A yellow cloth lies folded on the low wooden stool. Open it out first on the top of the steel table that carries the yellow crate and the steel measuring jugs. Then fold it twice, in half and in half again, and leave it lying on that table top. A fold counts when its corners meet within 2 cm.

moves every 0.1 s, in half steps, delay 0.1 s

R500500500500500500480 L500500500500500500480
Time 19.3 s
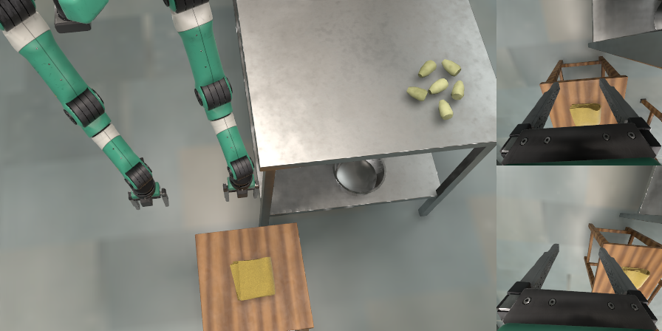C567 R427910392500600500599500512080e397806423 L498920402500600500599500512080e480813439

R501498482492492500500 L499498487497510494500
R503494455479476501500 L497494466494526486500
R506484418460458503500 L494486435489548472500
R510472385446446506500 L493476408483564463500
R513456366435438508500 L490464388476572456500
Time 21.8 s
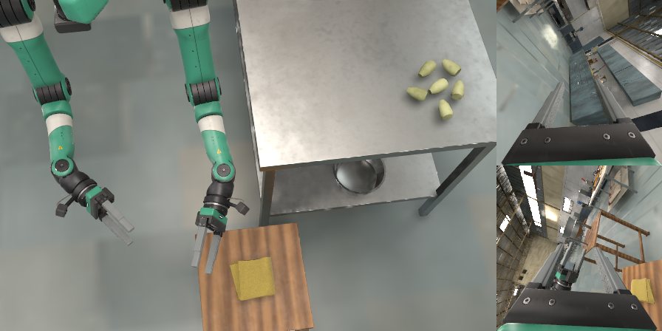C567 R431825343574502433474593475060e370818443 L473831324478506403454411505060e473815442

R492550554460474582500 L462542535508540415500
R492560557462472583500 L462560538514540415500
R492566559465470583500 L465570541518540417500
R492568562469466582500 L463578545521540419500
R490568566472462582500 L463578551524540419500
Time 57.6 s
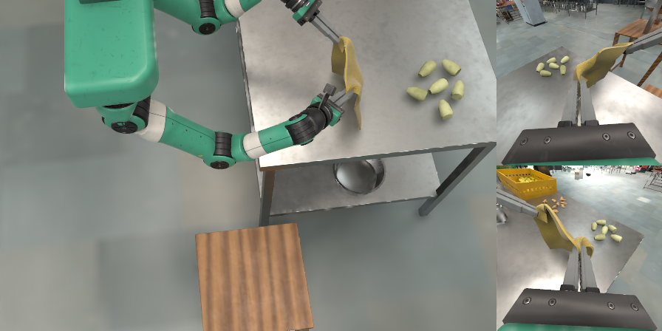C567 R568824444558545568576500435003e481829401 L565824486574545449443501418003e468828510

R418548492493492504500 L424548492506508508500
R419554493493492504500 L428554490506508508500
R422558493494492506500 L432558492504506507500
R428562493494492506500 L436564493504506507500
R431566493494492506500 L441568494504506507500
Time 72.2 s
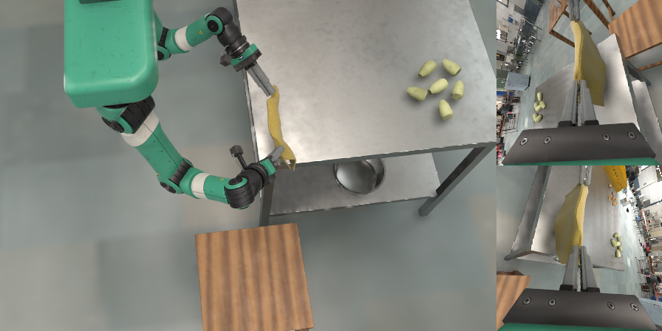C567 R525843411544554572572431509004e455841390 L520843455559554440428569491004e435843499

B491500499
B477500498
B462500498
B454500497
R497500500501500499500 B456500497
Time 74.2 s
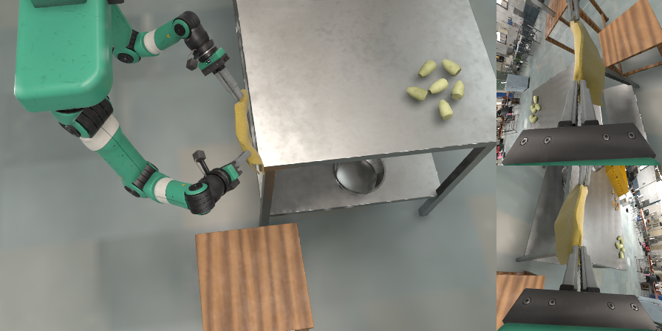C567 R502843407544554572572431508004e431841387 L497843451558554439428569492004e413843497

hold
hold
hold
hold
R501520501499500507500 L500520500500500506500
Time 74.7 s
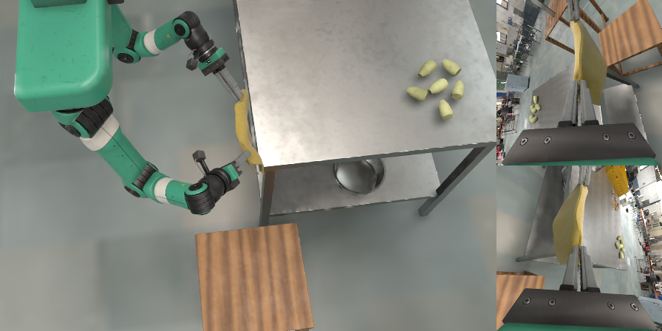C567 R502843407544554572572431508004e431841387 L497843451558554439428569492004e413843497

R501544501497500514500 L500544503500498514500
R504570504494500523500 L501570504500496523500
R507584504493502527500 L506584506503494528500
R523586506492504531500 L520586506503494531500
R540578506490504533500 L538578507504496533500
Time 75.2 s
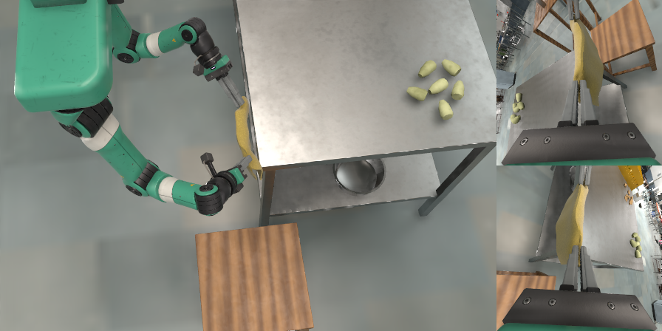C567 R503855408536561570581441509004e432841388 L498855452552562441419558490004e412843497

R562558506489504528500 L561560507504496530500
R578540507489504520500 L576540508506496523500
R586522507490504513500 L586522510506496514500
R591512508492504508500 L591512511506496508500
R593506508493504504500 L593506511506496506500
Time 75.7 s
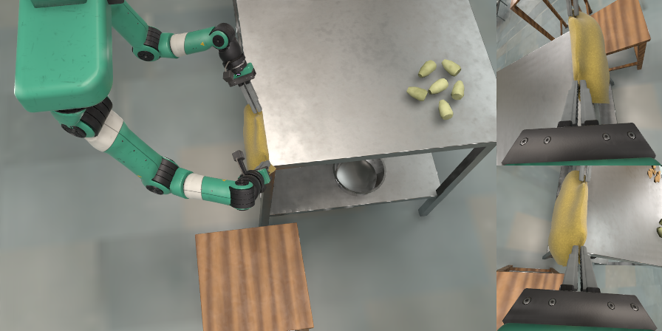C567 R518866410526572565590457511004e445835388 L513866453541572444410543490004e428838495

R592504510494504503500 L591504511
R578504507 L576504508503498503500
R562504506497502500500 L561504507504498501500
R545504503 L544504504
R530502501 L530502504
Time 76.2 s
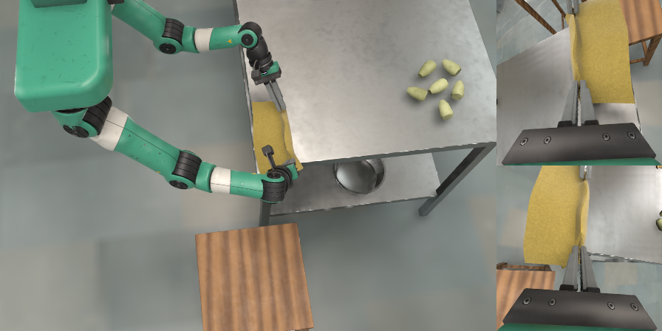C567 R536868412526574562591459511004e461824387 L531868456540575447409541489004e445828495

R517500500497502500500 L517502503
hold
hold
hold
hold
R496480499503498500500 L496478499499500499500
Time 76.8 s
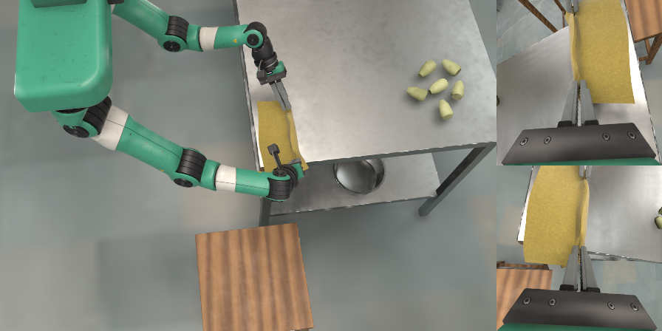C567 R539868413527575561591459511004e464821387 L534868456540575447409541489004e449825495

R489456497506496497500 L490456496496502496500
R477428494508496494500 L479428493493504493500
R466414492511494492500 L466416492490506490500
R453410493513494490500 L453410493490506487500
R442414493514494486500 L441414492490506484500
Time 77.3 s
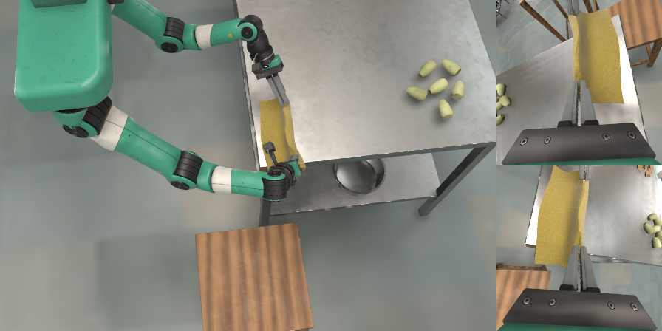C567 R536857412528571564589455511004e462823386 L530857455543571444411545489004e446828495

R428428493513494482500 L428428490492506480500
R417446493511494480500 L417446490494506477500
R407468492508496477500 L407468489497504475500
R405486493506496475500 L407484489500502475500
R415496494504498476500 L417496490501502476500
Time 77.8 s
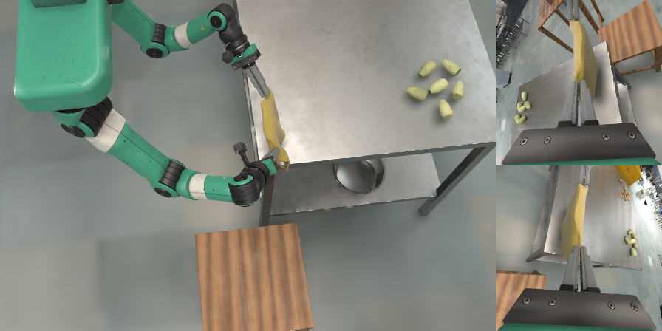C567 R520842409535562571582443510004e450832384 L514842453551561440419558490004e433836496

R431500496503498480500 L432500492501502479500
R453500496503498486500 L452500494501502484500
R469500497503498489500 L467500496501500490500
R483500497 L483500497500500494500
hold
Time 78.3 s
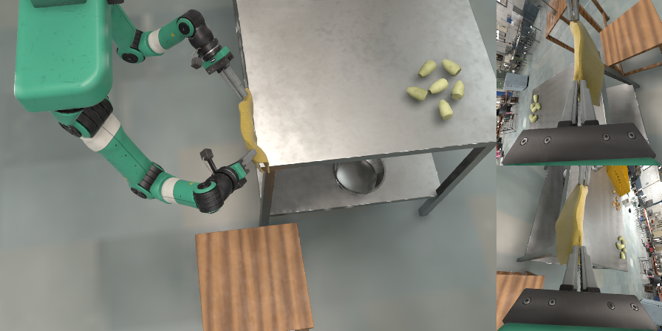C567 R505842408542555572573432509004e435839386 L500842451559554440428569491004e415843496

hold
hold
hold
R500500500500500497500
hold
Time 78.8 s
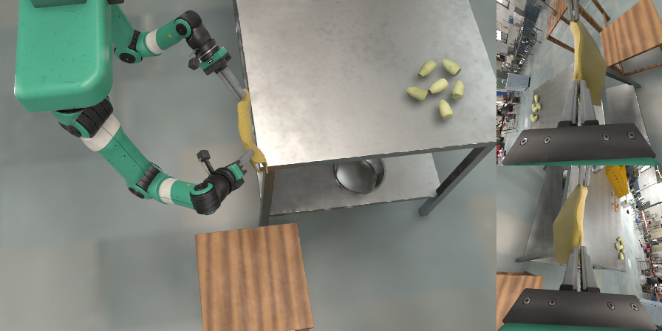C567 R504842408543554573572431509004e434840386 L499842451559554440428569491004e414843496

hold
B492500500
B480500501
B472500501
B475500500
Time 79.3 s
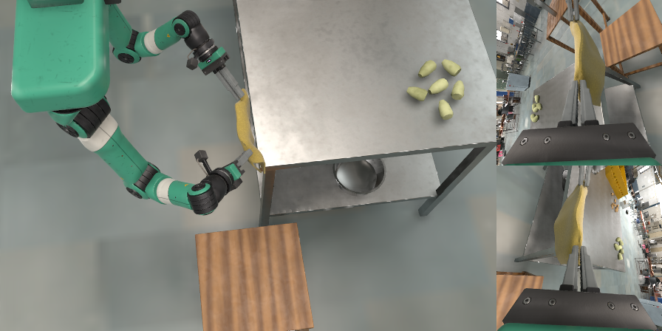C567 R502842407543553573571430509004e430840386 L496842451559554440428569491004e411843496

hold
R507498501
hold
hold
hold
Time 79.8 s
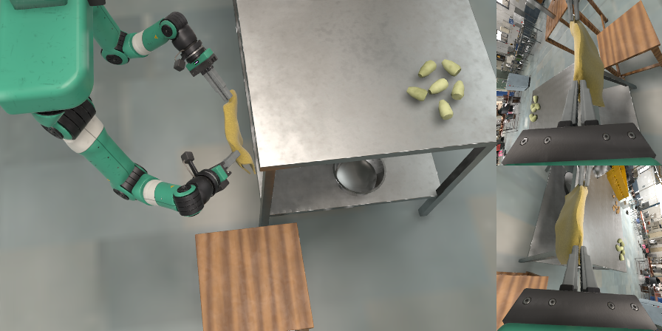C567 R495842407543553573571430509004e424840385 L490842450559554440428569491004e404843495

hold
hold
hold
hold
hold
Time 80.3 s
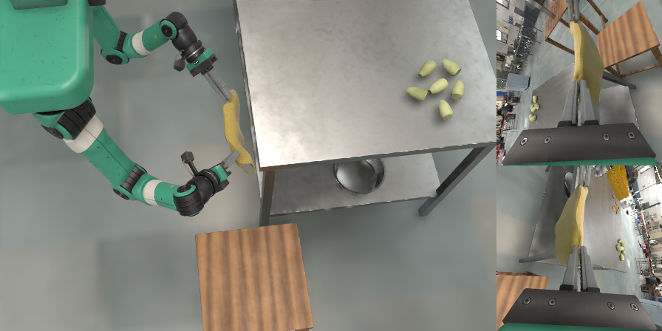C567 R494842407543553573571430509004e424840385 L489842450559554440428569491004e404843495

hold
hold
hold
hold
hold
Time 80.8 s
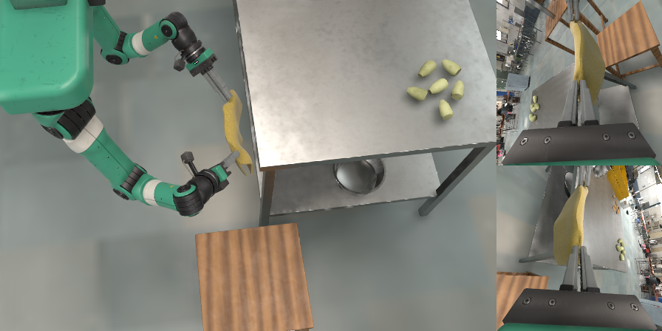C567 R494842407543553573571430509004e424840385 L489842450559554440428569491004e404843495

R500520500499500507500 L500520500500500506500
R500542500497502514500 L500542500500498514500
R500568500496502521500 L500566500500498523500
R499580499494502525500 L499580499500498525500
R499576499493502524500 L499576499500498525500
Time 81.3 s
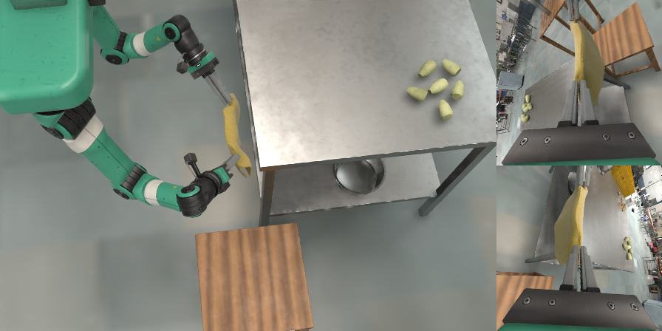C567 R494850407538558572577437509004e424840386 L489850450554559440422562490004e404843495

R499562499493502521500 L497564500501498521500
R499544499494502517500 L499546501501498516500
R499530499496502513500 L499532501501498513500
R499518499
L500506500
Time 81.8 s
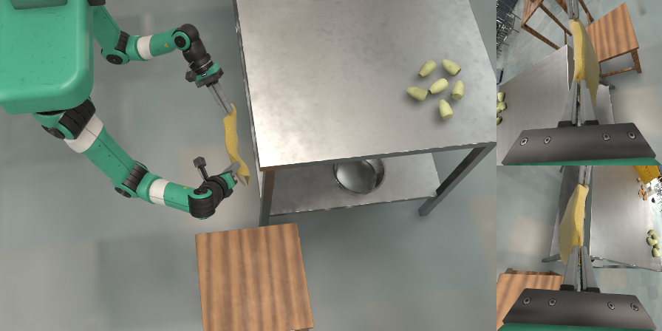C567 R494861406531565569585448511004e424840387 L489861450547565441415552489004e405843495

hold
hold
hold
R500498500500500503500
hold
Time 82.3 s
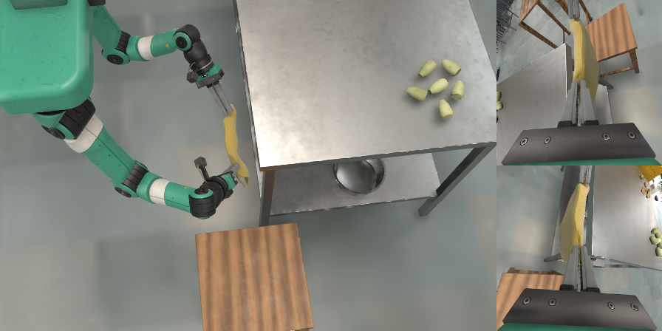C567 R494862406531566568586449511004e424840387 L489862450546566441414551489004e405843495

hold
hold
L500500500500500503500
hold
hold
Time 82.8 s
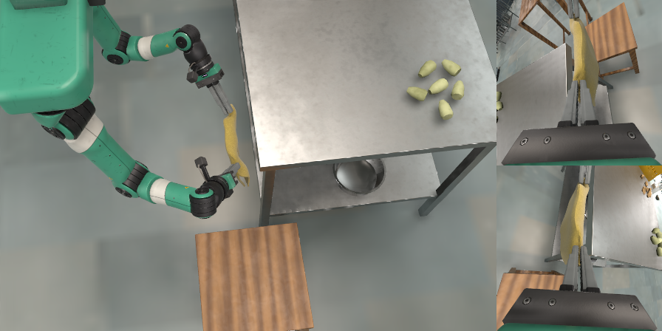C567 R494862406530566568586450511004e425840387 L489862450546566441414550489004e405843495

hold
R518504501499500501500 L517504503500500503500
R540510506499502504500 L538508504501500504500
R564514507496502507500 L564514507501498507500
R579516508494504508500 L579516508504498510500
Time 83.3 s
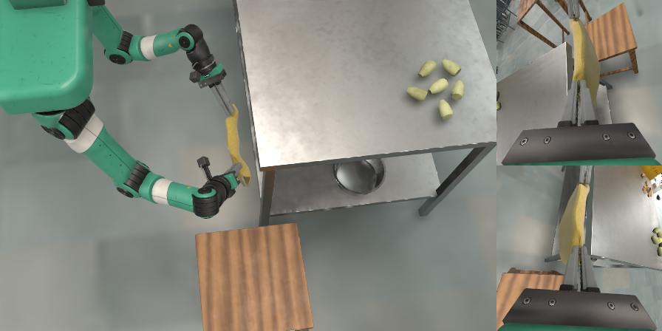C567 R497863407529567568586451511004e427839387 L491863450545567441413549490004e408842495

R585514508494504508500 L585516511504498510500
R589512510494504508500 L588512511504496510500
R591510508493502507500 L588510511504496507500
R591508508493502504500 L589506510504496507500
R592504507493504501500 L592506510504498504500
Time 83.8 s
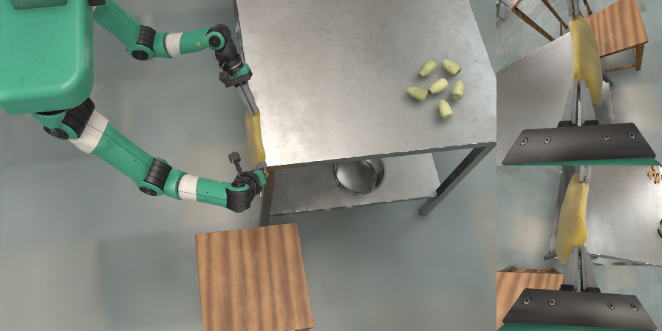C567 R515866409526571565590458511004e443830385 L510866453541571443410543489004e426834494

R591504508 L589504510506498503500
R578504507494504497500 L576504508504498499500
R562504506 L561504507504496496500
R544504501497502494500 L542504506
R530502501499502496500 L528502506503498497500
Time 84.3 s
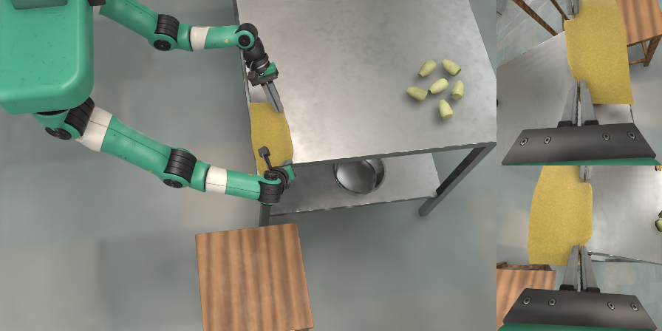C567 R535867412527574562590458511004e461813385 L530867455542573446410543489004e444820493

R517502500 L517500503
hold
hold
hold
R500500500500500500536 L500502500500500500536
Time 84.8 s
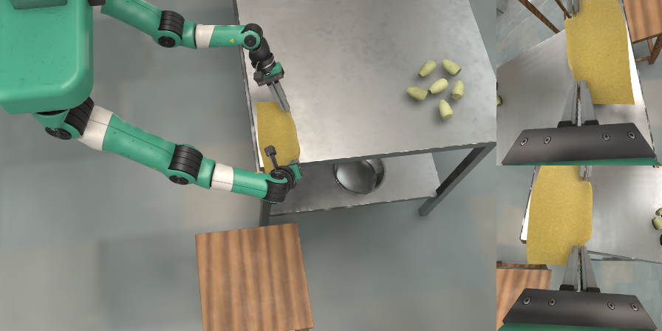C567 R538868412529574561589456511004e462811385 L533868455542574447411544489004e446818493

hold
hold
hold
hold
hold
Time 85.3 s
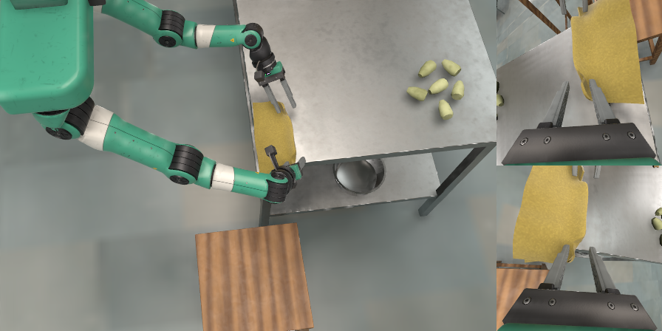C567 R538867412529574561589456511039e462811385 L533867456543573447411544489039e446818493

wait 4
R492482489504498499500 L490492507499502499500
R484460479508496497500 L483476514496504496500
R475444472516500496500 L475456523492504494500
R466440475520504500500 L470444524489506494500
R462452482521514504500 L467446521486500500500
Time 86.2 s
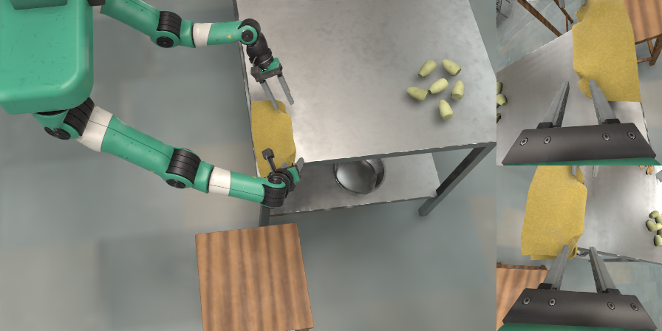C567 R536862409529570565589455510040e460813383 L531863458543571445412545489040e444821495

R463466492523524508500 L467458516483494506500
R463478497523530511500 L469468508482488513500
R462484501523532511500 L469474506482484516500
R463484503523532511500 L469474503482484516500
R462486504523532511500 L466476503482484516500
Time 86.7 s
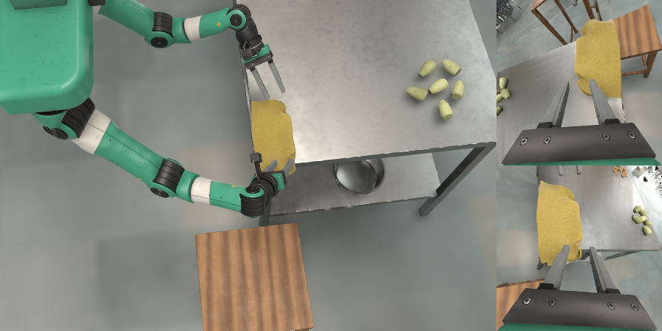C567 R528854406537562570591460487040e449825381 L524854461544566439411540479040e438826499

R459484504524532513500 L465476501482484516500
R459486504523532514500 L466478500482484516500
R460486503521532513500 L466478500483484514500
R462486504521530513500 L466478500483484514500
R462486504523530511500 L465478501482484516500
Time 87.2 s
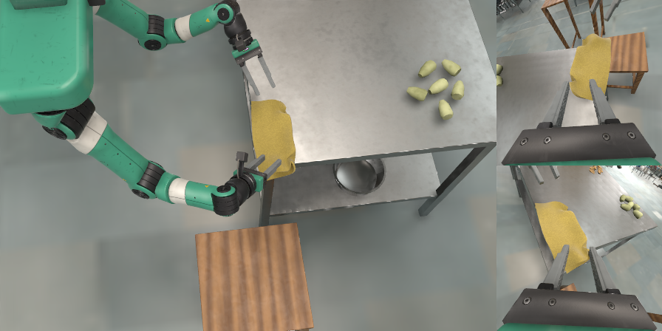C567 R518850407550554568586475455040e433836385 L515848461545561435411524461040e431832500

R460486503523532511500 L465478501482484516500
R460486503523532511500 L465478501482484516500
R462486504520530511500 L466478500483484514500
R467488504518526510500 L472482500484486513500
R475490503514522508500 L477486500489488511500
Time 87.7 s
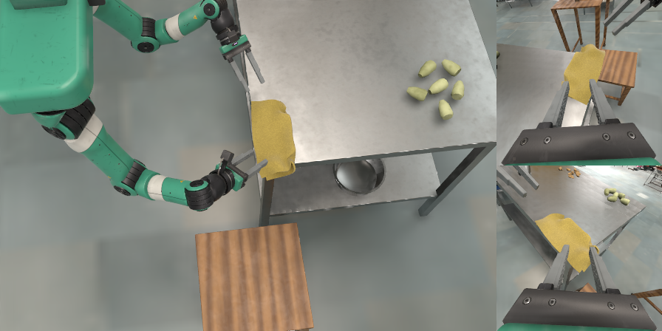C567 R510847407561549563575491435040e422841389 L508843461547558433415509448040e426835500

R482492501511516506500 L483488500492492508500
R487494501507510504500 L489492500494496506500
L494496500
R497500500
hold
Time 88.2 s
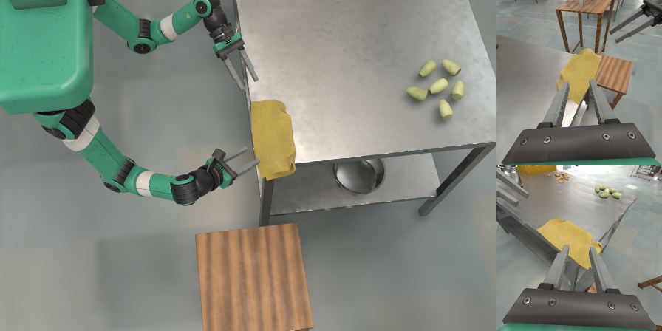C567 R506846407566547559567500426040e416843392 L504841461547556432418500443040e424836500

hold
R510506504496492499473 L510510496503500497473
R521514507492484497500 L520524492506502494500
R535524513487474496500 L531538486510502490500
R542530514483468494500 L540546483511504489500
R545534517482466493500 L542552483514504489500
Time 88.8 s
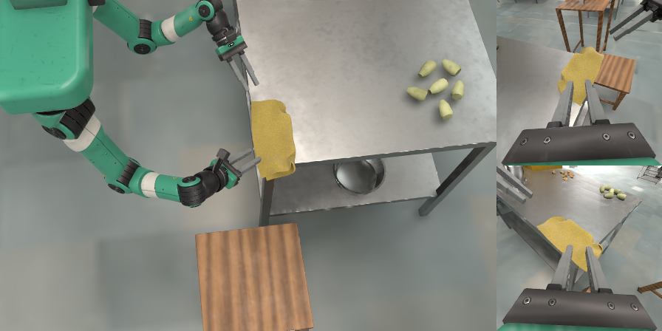C567 R509848409561549562573496432018e420842390 L507844460548557433417504444015e424836500

R548534517480464494500 L544552482516504487500
R548534517480464494500 L542554483516504487500
R548534517480464494500 L542556483514504486500
R544538516482466493500 L538558487511504489500
R540542514482468493500 L531560492508502492500
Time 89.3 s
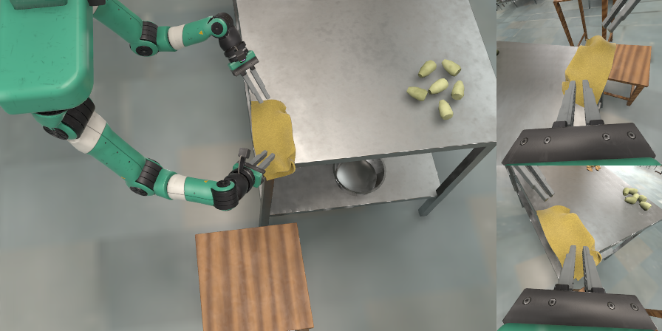C567 R519856413545555570588483456013e436835387 L517856456551559438416518448013e427834497

R531550511487478496500 L520554497
R524554507 L513546499
R514550503 L507534501
R508538500 L504524501
R504522499
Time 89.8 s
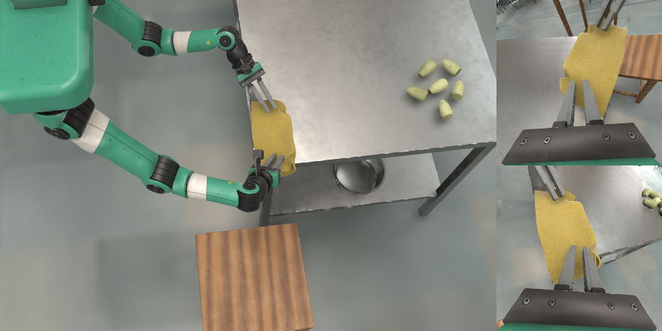C567 R526867415536560572593478472013e446828386 L522868455552560439416523450013e429833496

L501508501
hold
L499504501
hold
hold
R511502497500502506540 L510504507500500506540
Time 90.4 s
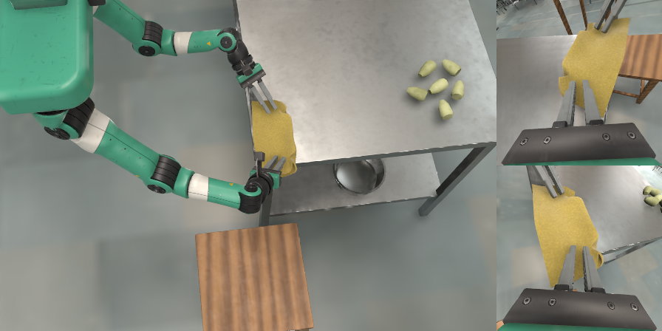C567 R527869415536559572593477472013e447828385 L522869455553559439417523450013e429833496

R523502494503502511540 L520502511496500510540
R533500490503500514540 L530502516494500514540
R531502492503500514540 L528502517494500514540
R525504492501500513531 L523504514496500513537
R517506494501500510500 L516504510496500510500
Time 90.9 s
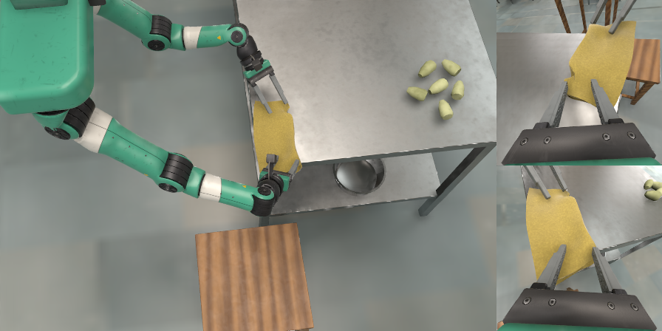C567 R533868414531560574595487471066e458817382 L528868458548561436415513449060e438827498

R508506497 L507506507
hold
R501504499499502501500
hold
hold
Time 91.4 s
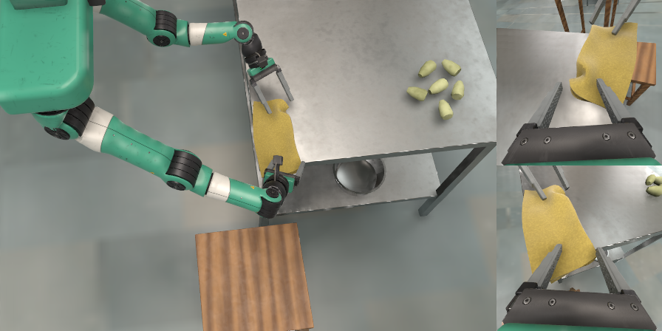C567 R534869413529561574595490471068e461811381 L529869459546561435415510449068e440824499

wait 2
L500486500503500500460
L503468497503500500460
L508452486499496501460
L513446473496492504460
L521460456492484508473
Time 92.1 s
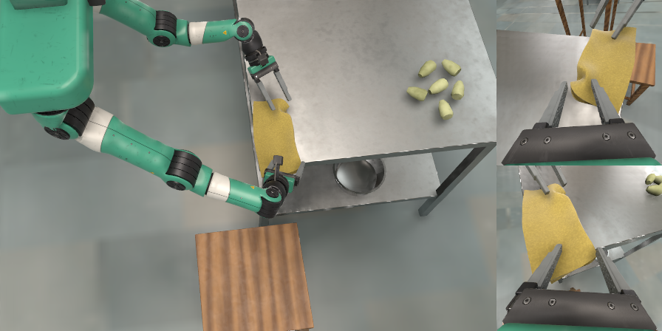C567 R534869413529561574595490471068e462811381 L529864458546561436415510448039e441824498

L527482442489478511500
L525520446490482510500
L517546463493488507500
L510552499
L501546533
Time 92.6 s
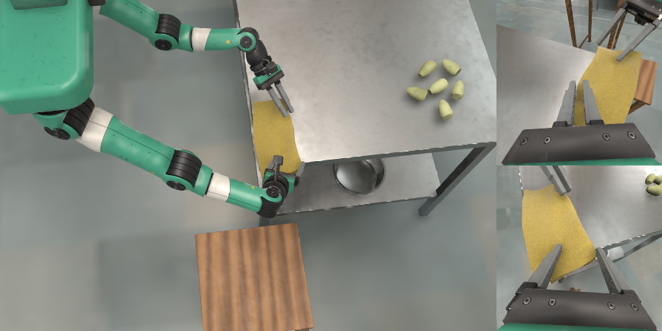C567 R534869413529561574595490471068e461811381 L535863448550560437422500438012e444821493

L497528559
L492518576
L492506582
L489500582
L484486572
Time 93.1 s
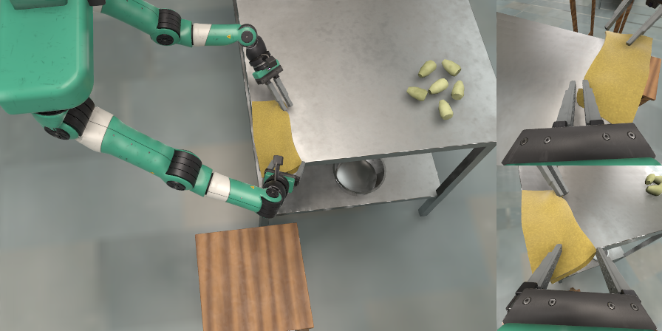C567 R534869413529561574595490471068e461811381 L534869460550560438422500437012e443822498

L479470561
L473452544
L469440531
L472442520
L476452513
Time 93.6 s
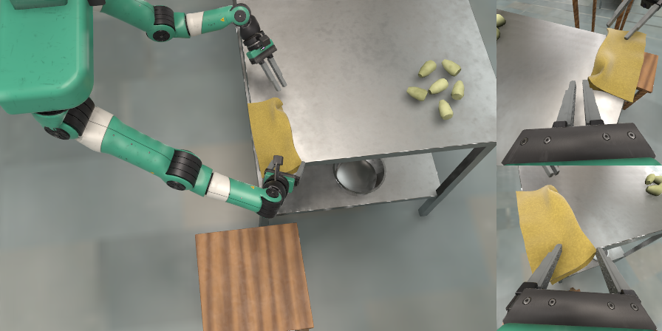C567 R534869413529561574595490471068e462811381 L529861472550560438422500437012e438826504

L483466508
L487478507
L493488504
hold
hold
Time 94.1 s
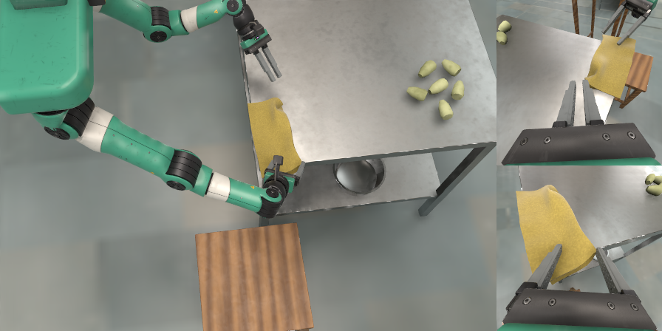C567 R534869413529561574595490471068e462811381 L525854475550560438422500437012e436828505

hold
hold
R499484499 L486502494500498500500
R496464496 L473504487500494500500
R482452493500506500500 L458508480501492501500
R463452492503514503500 L450510476501490501500
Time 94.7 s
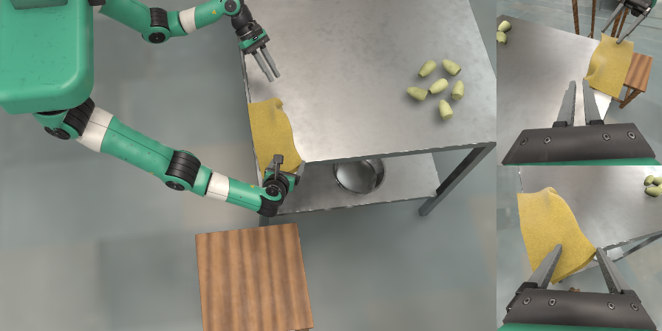C567 R534866413529561574595490471068e460813382 L523854474551560439423500436012e433830504

R442464490506522506500 L445510476501488501500
R425480490508528506500 L441512475500488500500
R417490490508532506500 L439512473500488500500
R414494490508532506500 L441512472500488500500
R424494492508530506500 L448510476500490500500
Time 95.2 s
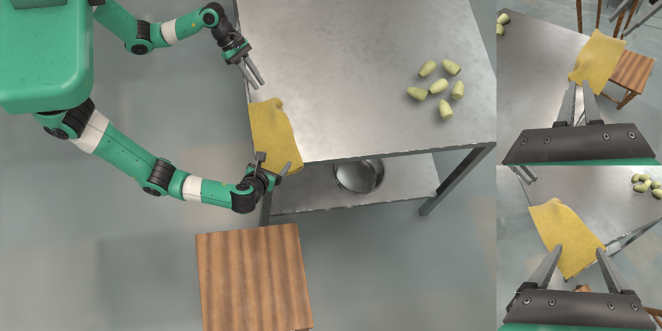C567 R522859410540560569589494455068e441831385 L511856468556561444429500429012e420838500

R438496492508524506500 L458508480500492500500
R456496496506516506500 L470504484500494500500
R469498497504512504500 L480504489
L487502493500498500500
R492500500
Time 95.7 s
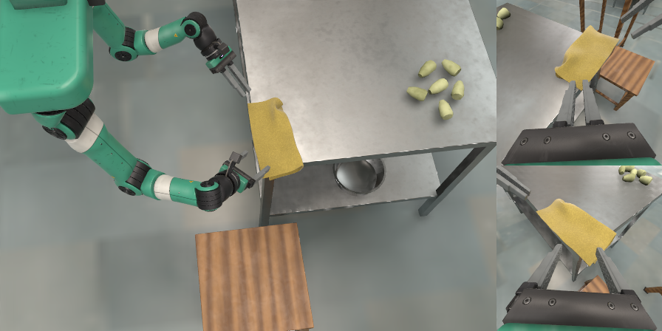C567 R509858408549559564580499439068e426840388 L502858464559561448434500425012e409842497

hold
hold
hold
R497504503496492501460 L499504493503506503500
R494510506494486503460 L494510486506512506500
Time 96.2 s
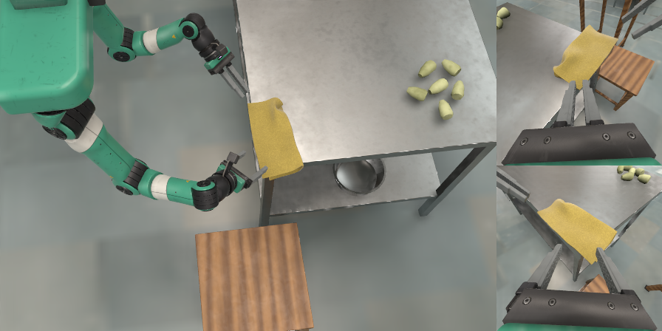C567 R508858408550559564579500438068e424840389 L501858463560561448434500425012e408842497

R492516508489476506460 L490514476507520507500
R490520510487472507464 L486518469510526507500
R487520513484468507500 L483520466511528508500
R487520513484468507500 L483522466513530510500
R487522513484466510500 L486522469513530510500
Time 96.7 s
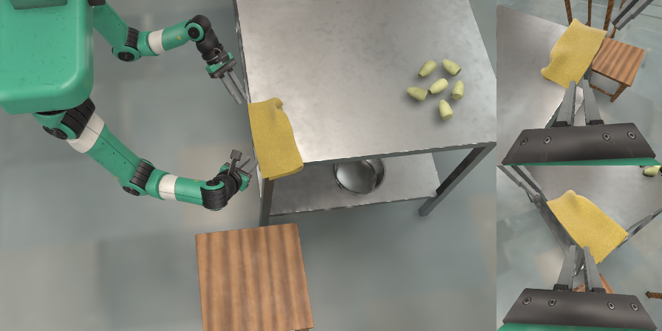C567 R506861410536566566588499453013e430838388 L499861458548567444424501435012e413841496

R489524511484468510500 L489524472511528508500
R494528508487476507500 L494530477507520507500
R496532507493484504500 L496534484504512504500
R499534504496492501500 L499532493
R501528501 L500526497
